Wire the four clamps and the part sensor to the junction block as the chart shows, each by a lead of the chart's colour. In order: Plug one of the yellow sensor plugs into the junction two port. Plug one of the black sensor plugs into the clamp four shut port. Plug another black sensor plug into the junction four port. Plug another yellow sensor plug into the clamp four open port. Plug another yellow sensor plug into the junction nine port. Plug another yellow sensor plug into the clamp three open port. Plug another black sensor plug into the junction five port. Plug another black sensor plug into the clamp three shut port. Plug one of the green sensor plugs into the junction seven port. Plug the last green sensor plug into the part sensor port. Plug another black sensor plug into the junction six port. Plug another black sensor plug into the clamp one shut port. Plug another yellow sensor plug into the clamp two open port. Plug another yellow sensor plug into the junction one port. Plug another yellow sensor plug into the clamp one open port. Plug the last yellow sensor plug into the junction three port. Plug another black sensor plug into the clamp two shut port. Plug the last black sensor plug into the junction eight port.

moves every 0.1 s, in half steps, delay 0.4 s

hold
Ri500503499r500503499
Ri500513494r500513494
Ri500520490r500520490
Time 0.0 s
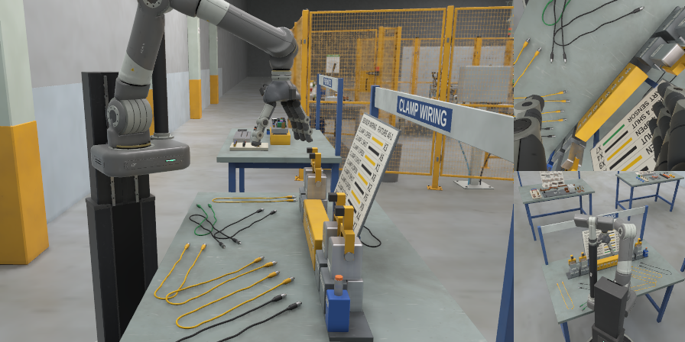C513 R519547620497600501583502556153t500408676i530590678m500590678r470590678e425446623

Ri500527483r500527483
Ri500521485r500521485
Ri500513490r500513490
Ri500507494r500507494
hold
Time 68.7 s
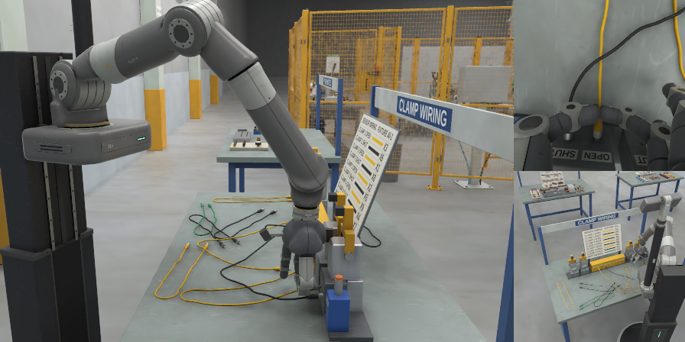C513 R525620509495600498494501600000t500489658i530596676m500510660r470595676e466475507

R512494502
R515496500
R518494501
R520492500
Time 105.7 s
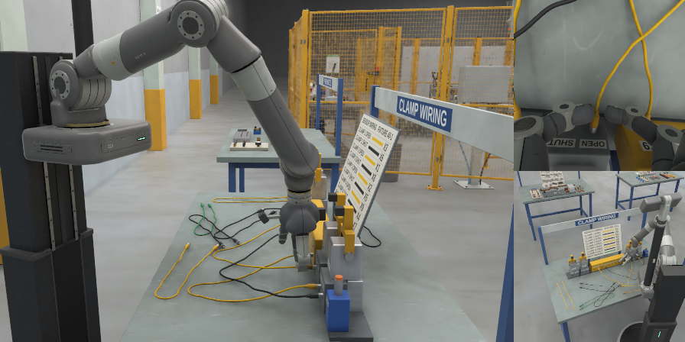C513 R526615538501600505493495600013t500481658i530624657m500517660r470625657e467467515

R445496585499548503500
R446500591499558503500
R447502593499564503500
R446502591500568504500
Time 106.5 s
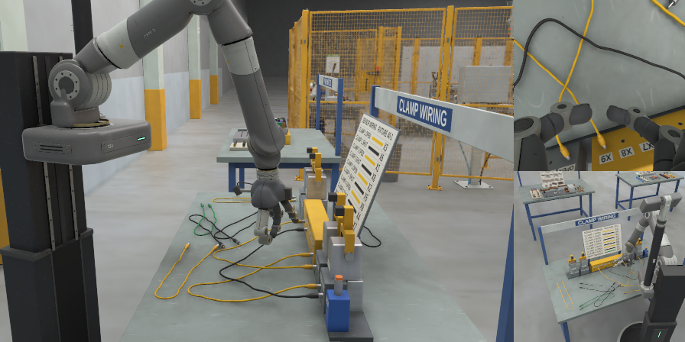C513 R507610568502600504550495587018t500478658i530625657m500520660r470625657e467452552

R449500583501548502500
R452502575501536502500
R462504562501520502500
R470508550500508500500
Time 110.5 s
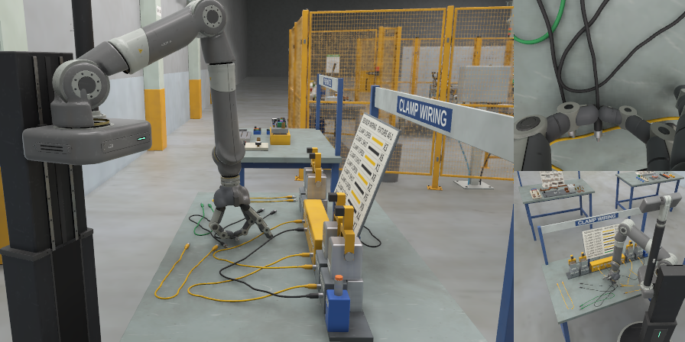C513 R482624610503600504595496532000t500487657i530606671m500509660r470606671e460460599

R560476472509434500500r500498501
R557488475509434500500
R557496475510434502500
R559502475511434504500
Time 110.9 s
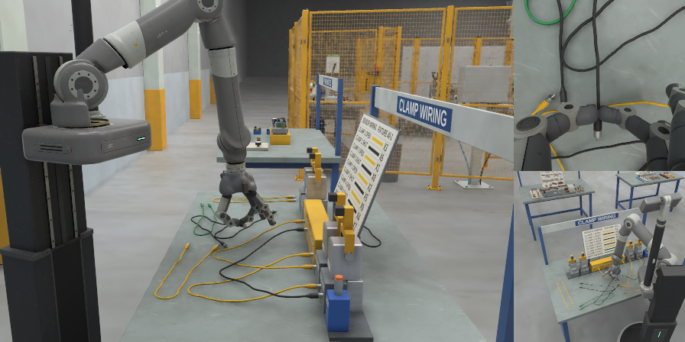C513 R490613607502600508582493557000t500487657i530599675m500508660r470599675e463453582

R564508472511434504500
R568512475509434505500
R566518480506446504500
R560522487503462503500
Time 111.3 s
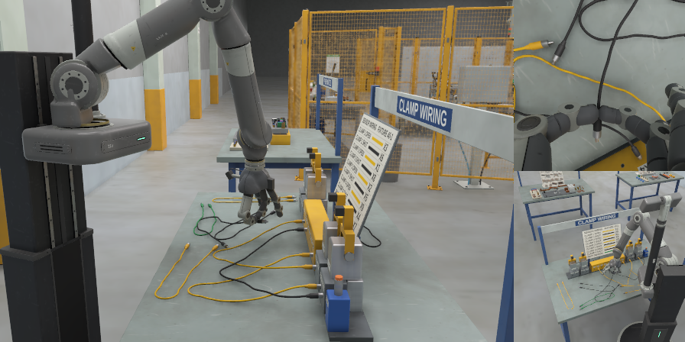C513 R502611602496599514543489590000t500487658i530599675m500509660r470597676e472459556

R550524494503480501500
R538522497
R520512500
R505504502
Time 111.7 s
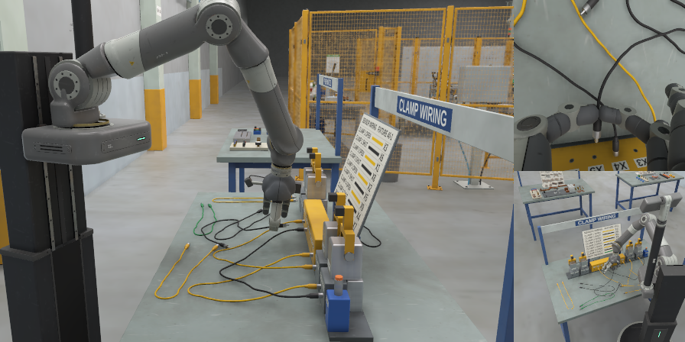C513 R516614597486598515500485599000t500487658i530599675m500509660r470597676e478474542

hold
hold
hold
Rt500506497i500501499m500491495r500500499
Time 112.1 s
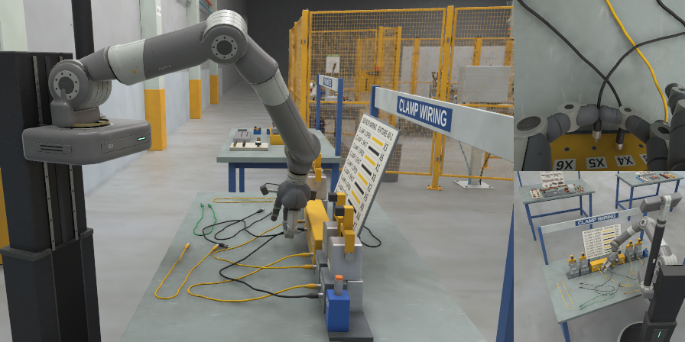C513 R522617597484598515495484599000t500487658i530599675m500509660r470597676e480480542

R504502498t500510494i500502498m500485490r500501499
R508504499502498499500t500512492i500501499m500481487r500501499
R510506498503496501500t500512492i500497501m500480487r500499500
R508506499i500495502r500498501
R508504499
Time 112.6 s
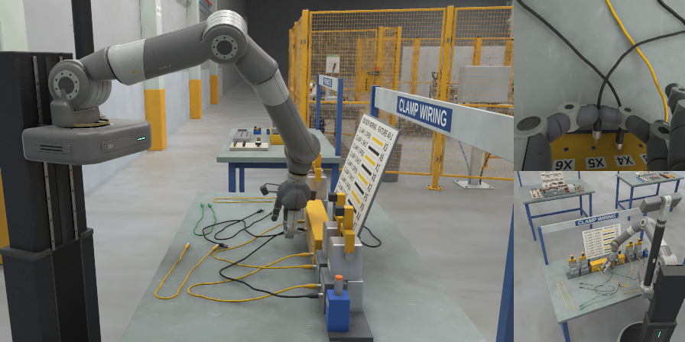C513 R522618597485598515495484599000t500487658i530599675m500509660r470597676e480480542

R509502500t500513492
R509502500
R507502501
R506502499
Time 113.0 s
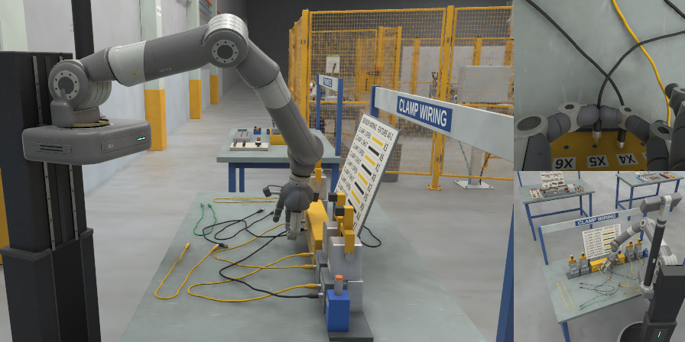C513 R525619596484597516493483598000t500487658i530597675m500508660r470596676e481482541

R504500500
R504500500
R504500500
R504498500501500493500
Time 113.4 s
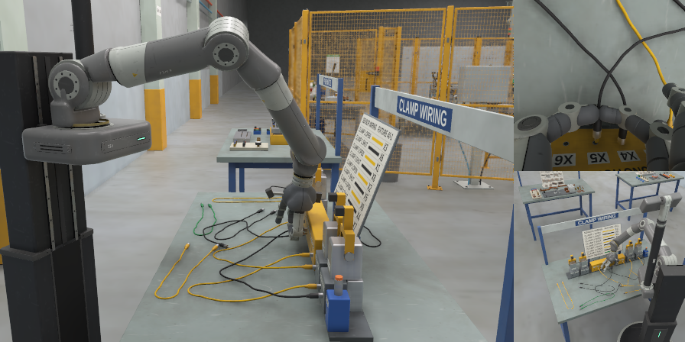C513 R526619596484597516493483598000t500488658i530596676m500509660r470595676e481484541

R503494501502502484500
R503490501502502480500
R502488504501502478500
R506488504502502484500
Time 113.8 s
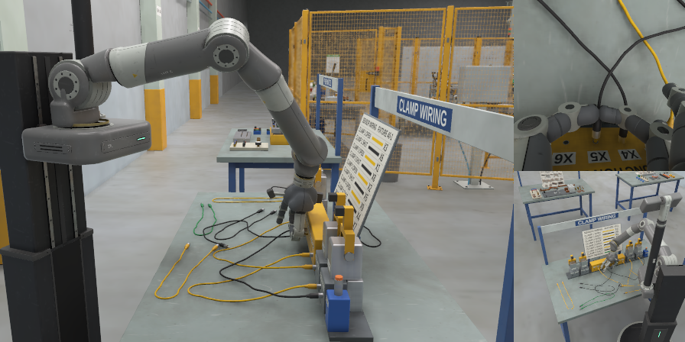C513 R527620596484597516493483598000t500488658i530596676m500508660r470595676e481483541

R510492502501502493500
R514494498
R518494497
R518496497
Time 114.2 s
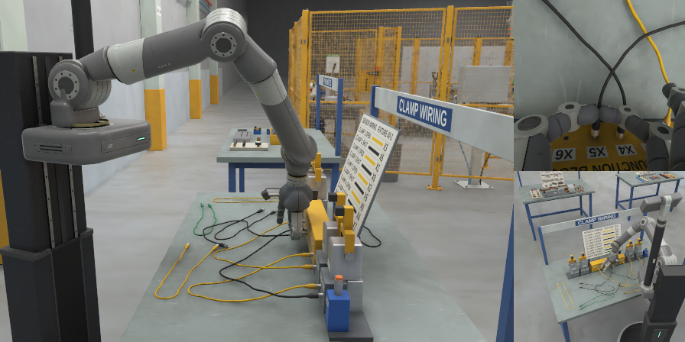C513 R527618597499599517493483598000t500487659i530596676m500508660r470595676e479476542

R521496498
R521494498
hold
R514494498
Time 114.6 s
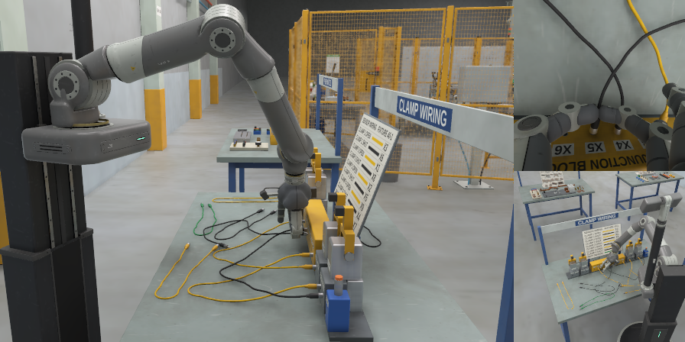C513 R527618597499598517493483598000t500487659i530596676m500508660r470595676e479476542

R510496498
R506496498
R502496499
R499496498
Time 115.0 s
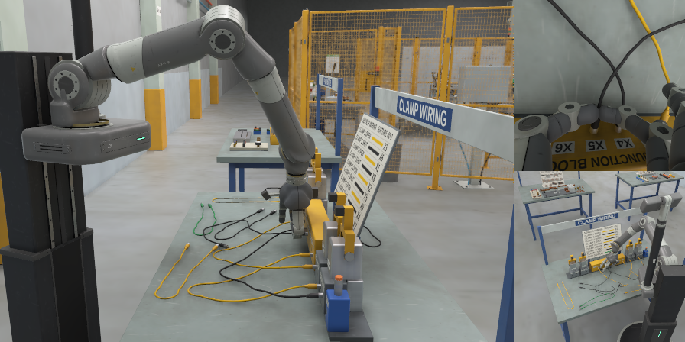C513 R528618597499598517493483598000t500487659i530596676m500508660r470595676e479477542

hold
hold
R500500500
hold
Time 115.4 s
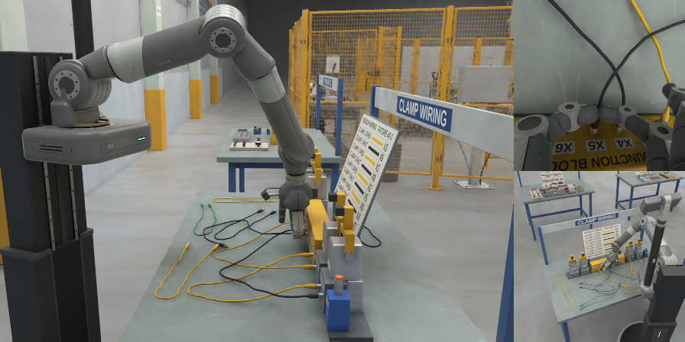C513 R528618597500598518493483598000t500487659i530596676m500508660r470595676e479476542

hold
hold
hold
R500500500
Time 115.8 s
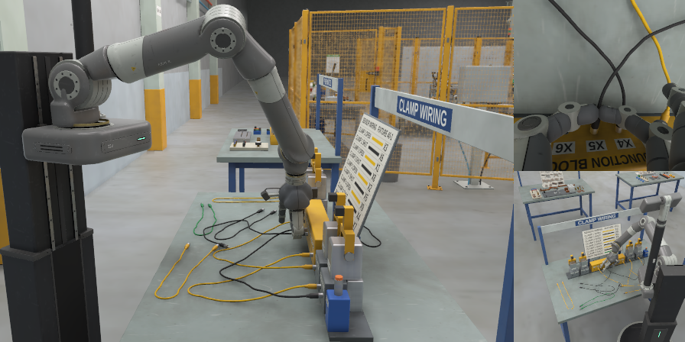C513 R528618597500598518493483598000t500487659i530596676m500508660r470595676e479476542

hold
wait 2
R500496500m500480487
Rt500508494i500509495m500488492r500510495
R499496498500502500500t500500498i500517491m500500498r500520489
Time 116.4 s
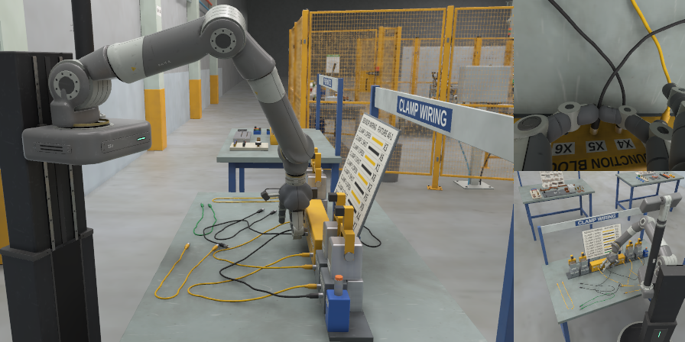C513 R528618597500598517493483598000t500487659i530596676m500508660r470595676e479476543

Rt500495500i500523486m500507500r500521487
Rt500494499i500519487m500509500r500515489
R498496501i500513490r500510492
R487484499m500503500r500508493
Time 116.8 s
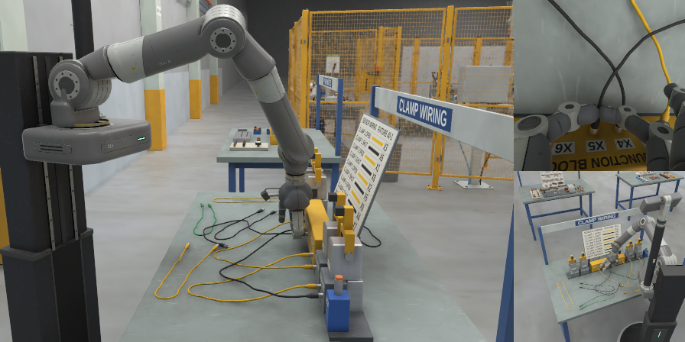C513 R528618597500598517494483598000t500487659i530604671m500508660r470606671e479476543

R473468499500498500500t500499500
R462464499497494499500r500501499
R452472499496486500500t500496500m500504500r500503497
R431484497494470501500t500496500m500505500
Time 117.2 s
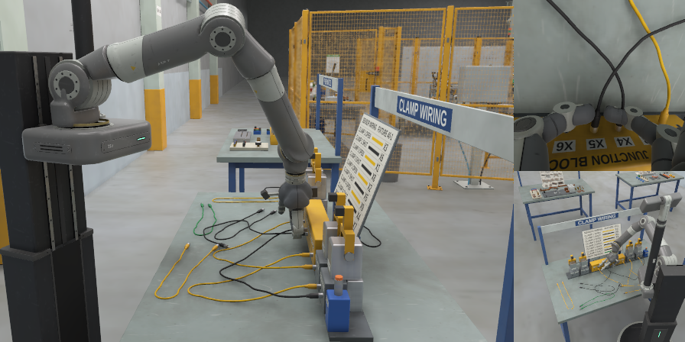C513 R527616597500598517494483598012t500481658i530624657m500517660r470624658e478474542

R413492494492458501500
R400498495489448500500t500498500
R395500495487440499500
R395502495486438497500
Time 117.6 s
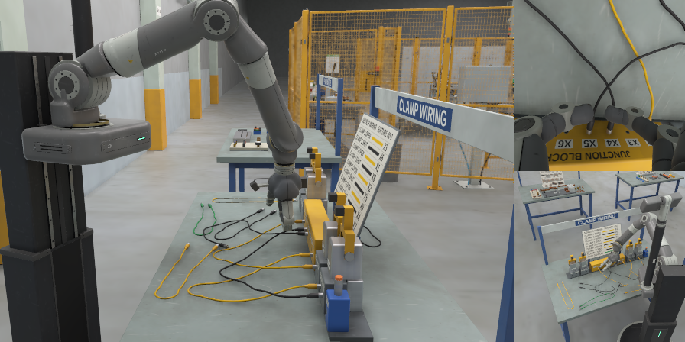C513 R516610597499599515481486597018t500479658i530625657m500519660r470622659e474465543

R400502495488440497500
R402502495489448496500
R406504495491458495500e469468590
R424506496494472496500e468478588
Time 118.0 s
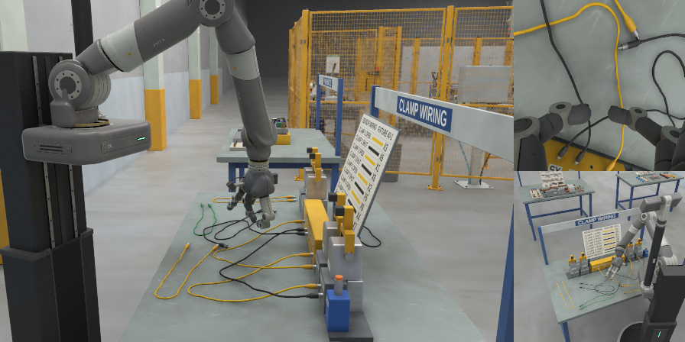C513 R492610596496600504441494581021t500477658i530625657m500521660r470622659e470456552

R442508497497486499500e469486585
R460512498e474498581
R471516499e472506586
R480514498498500501500e474510577
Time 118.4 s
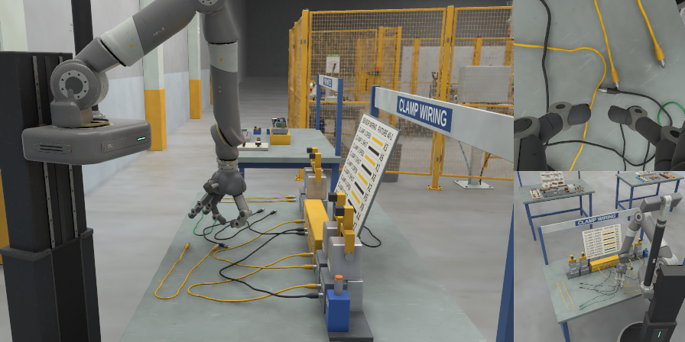C513 R472611595500600498418501558022t500477658i530625657m500521660r470622659e464449571

R491506500e485506541
Re496502511
Re500502500
Re501500497
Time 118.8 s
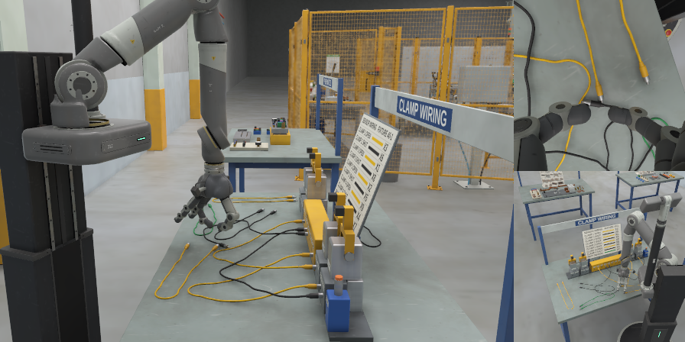C513 R465614594500600497417501556022t500477658i530625657m500521660r470622659e457450589

Re502500499
Re500500500
Re500500500
Re500500500
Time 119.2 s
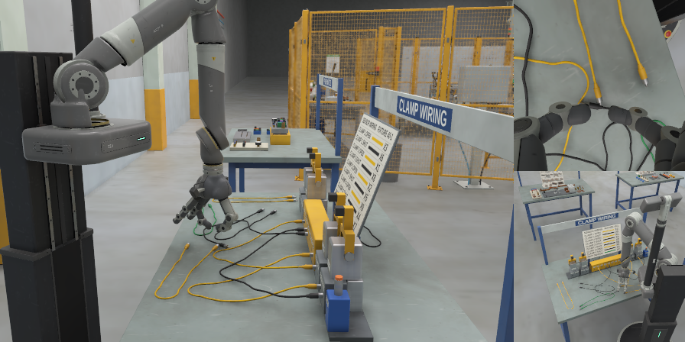C513 R465614594499600497417501556022t500477658i530625657m500521660r470622659e457450591

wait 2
R499520498
R499540498
R503550503
R504552500
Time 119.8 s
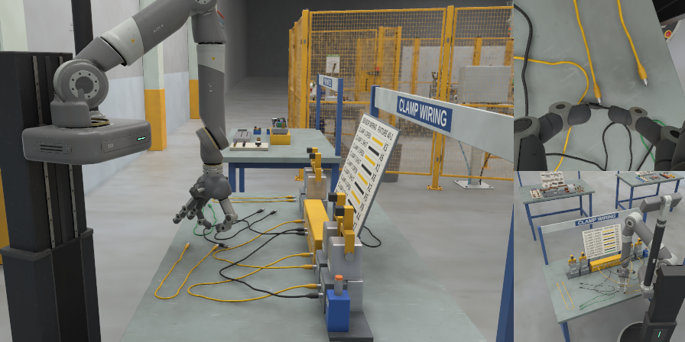C513 R465614594500600497417501556022t500477658i530625657m500521660r470622659e457450591

R503542497
R499528498
hold
R500502500
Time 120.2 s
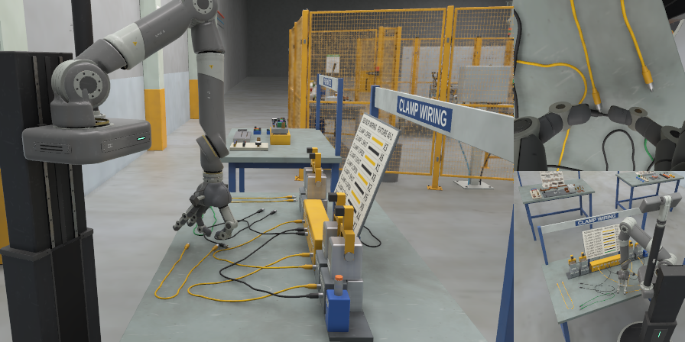C513 R465623594499600497417501556022t500477658i530625657m500521660r470622659e456461606

hold
Rt500505500m500496500r500503498
Rt500506500m500495500
Rm500495500
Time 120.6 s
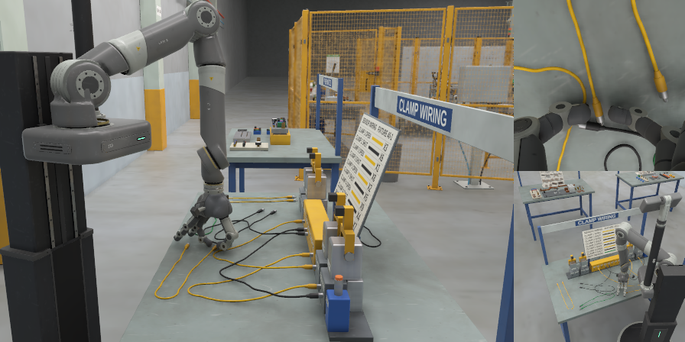C513 R465628594499600497417501556022t500477658i530625657m500521660r470622659e456466610

Rt500504500m500495500
Rm500495500
Rt500503500m500495500
Rt500504500m500495500
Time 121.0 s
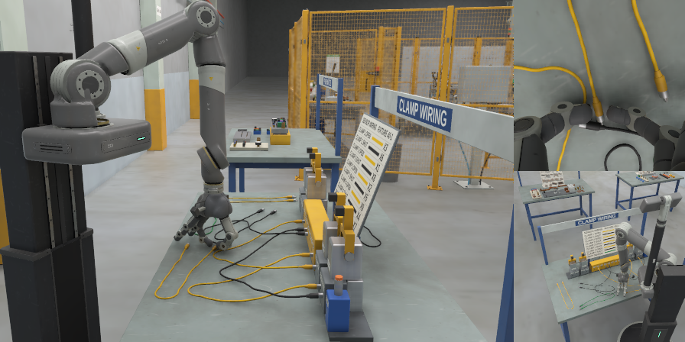C513 R465628594500600497417501556014t500481658i530625657m500518660r470624658e456466610

Rt500499500m500499500
Rt500500499i500499501m500498498r500498502
Rt500502497i500495504m500495496r500493506
Rt500505497i500491508m500492496r500493506
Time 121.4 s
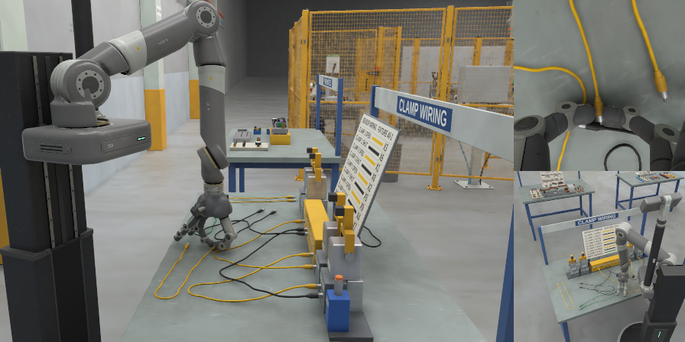C513 R465628594500600497417501556006t500484658i530625657m500513660r470624657e456466610

Rr500492506
Ri500492506r500492506
Ri500492506r500492506
Ri500492506r500492505
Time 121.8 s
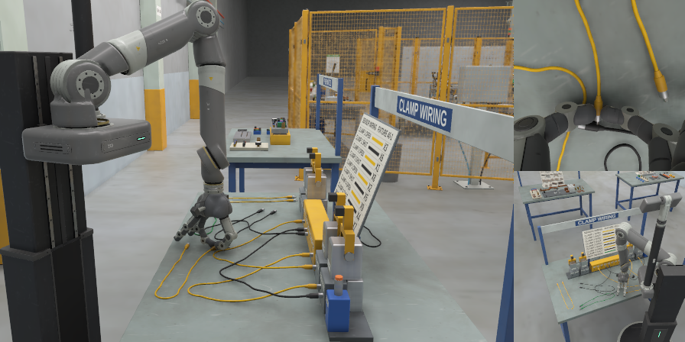C513 R465628594500600497417501556005t500484658i530621660m500511659r470621660e456466610

R497500499500496500500i500492505r500492505
R487494499500488500500i500496502r500492505
R474490500500476500500i500498501r500492505
R466492502499458498500i500495503r500492504
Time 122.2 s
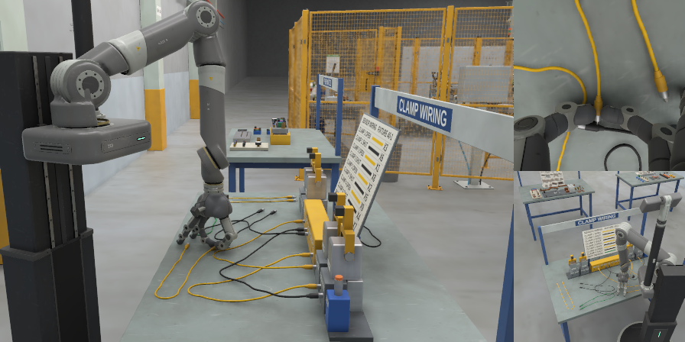C513 R465628594499600497417501556004t500484658i530612667m500511660r470612667e456466610

R461498501499446498500i500493504
R468506501499452498500i500495503r500495502e442528567
R474510500499468498500t500504498m500494497e458528549
R484508498t500501499i500502499m500498499r500500501e477520527
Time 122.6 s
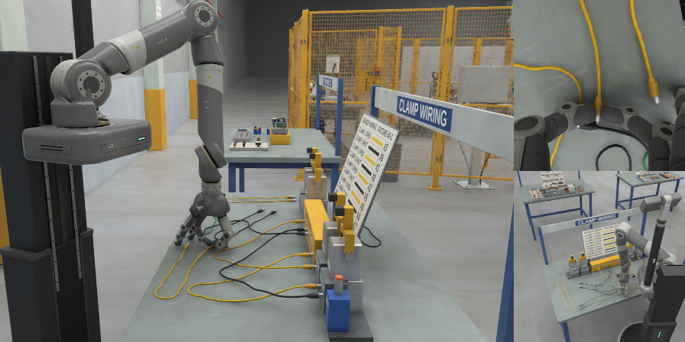C513 R461627594499600497410501544004t500484658i530607670m500511660r470603673e450466617

R494508496499496498500t500499500i500502499m500501500r500501500e485514520
Rt500498500m500502500
Rt500496500m500504500
Rt500495500m500505500
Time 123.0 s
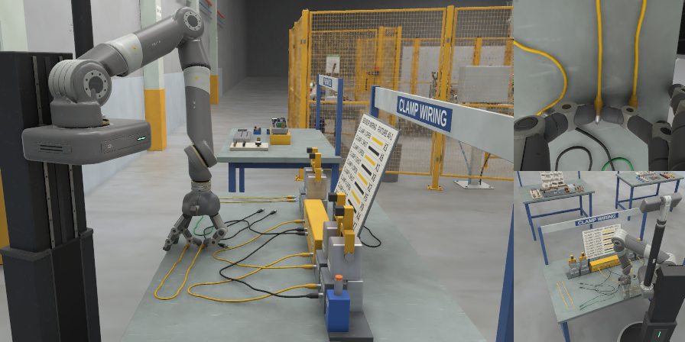C513 R454627594500600498401500515005t500484658i530603673m500511660r470598674e443469625

Rt500495500i500510493m500508500r500512492
Ri500512492r500516490
Ri500515489
Ri500511491r500514490
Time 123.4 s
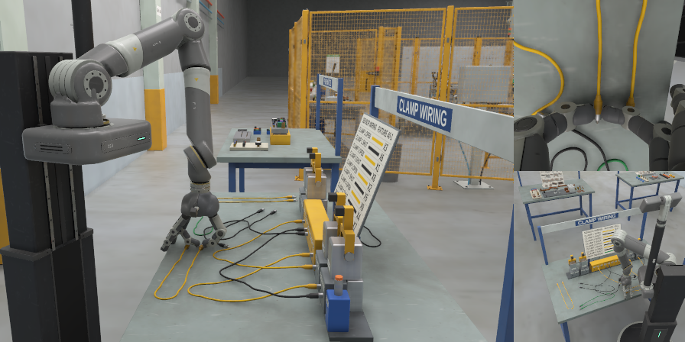C513 R454628594499600499401499514010t500481658i530604672m500514660r470600674e443470625

Rr500510492
Ri500505496
R502496499
R506476504i500504496r500503497
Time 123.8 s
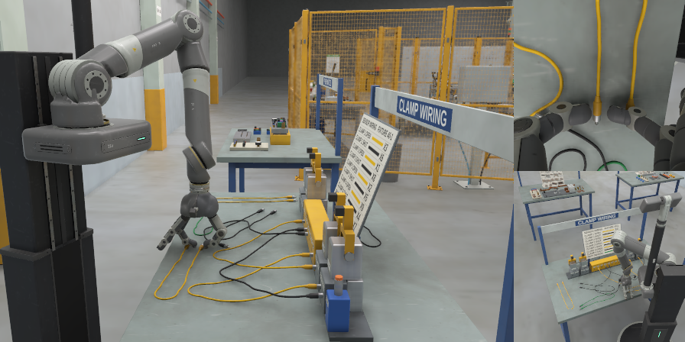C513 R453628594500600498401501514020t500478658i530619662m500521660r470616664e441471627

R511456506r500504496
R518454507500506500500
R524466509500514500500
R522478510500532500500r500503497
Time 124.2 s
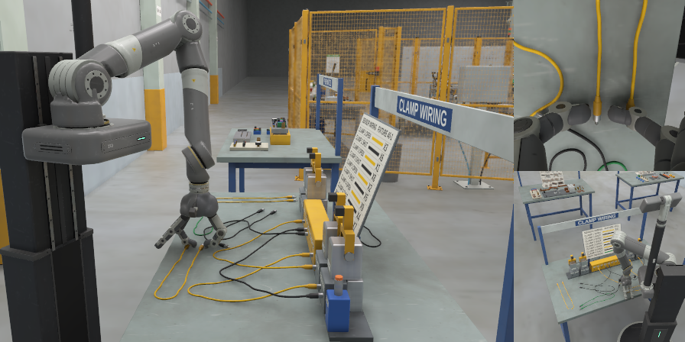C513 R454627594501600497401501514021t500477658i530623659m500521660r470621660e441468626

R517486508500552500500e532470447
R515490504500564500500e537476440
R514492503501570502500e541478434
R512492503501572502500r500503497e543482429
